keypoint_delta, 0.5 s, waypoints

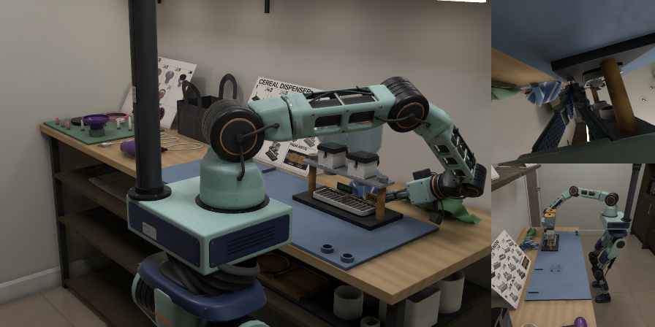R 390 612 1620, -57 44 69, -77 0 -64, 2. Base. Camera 669, 0 30 95, 100 -1 0

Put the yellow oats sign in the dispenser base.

R500502500511500510488500491 B500500500
